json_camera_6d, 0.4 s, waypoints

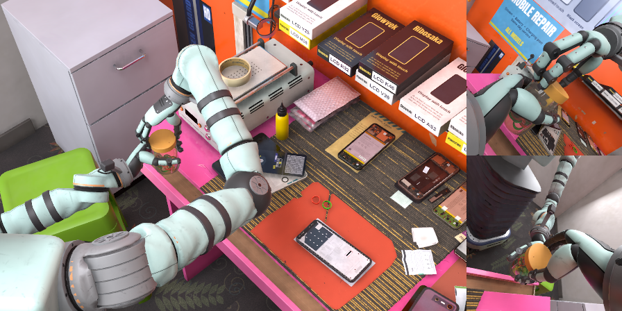R -151 -35 1442, 5 63 77, -95 27 -15, 49, tips 12 10 105, 18 73 105, 3 71 105. L -124 -10 1468, 99 1 -10, -7 75 -65, 29, tips 13 -11 106, 18 -56 104, 4 -50 105. Camera 1262, -6 -63 -77
{"right": {"position": [-0.151, -0.035, 1.442], "rotation": [0.304, 0.727, -0.616, -0.951, 0.267, -0.155], "gripper": 0.049, "thumb": [0.012, 0.010, 0.105], "index": [0.018, 0.073, 0.105], "middle": [0.003, 0.071, 0.105]}, "left": {"position": [-0.124, -0.010, 1.468], "rotation": [-0.072, -0.656, -0.751, -0.071, 0.755, -0.652], "gripper": 0.029, "thumb": [0.013, -0.011, 0.106], "index": [0.018, -0.056, 0.104], "middle": [0.004, -0.050, 0.105]}}

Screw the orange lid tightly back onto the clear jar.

{"right": {"position": [-0.151, -0.035, 1.441], "rotation": [-0.390, 0.725, -0.567, -0.919, -0.270, 0.287], "gripper": 0.034, "thumb": [0.016, 0.050, 0.091], "index": [0.017, 0.044, 0.099], "middle": [0.004, 0.055, 0.101]}, "left": {"position": [-0.124, -0.010, 1.468], "rotation": [-0.071, -0.656, -0.752, -0.070, 0.755, -0.652], "gripper": 0.015, "thumb": [0.016, -0.039, 0.102], "index": [0.017, -0.039, 0.099], "middle": [0.004, -0.041, 0.102]}}
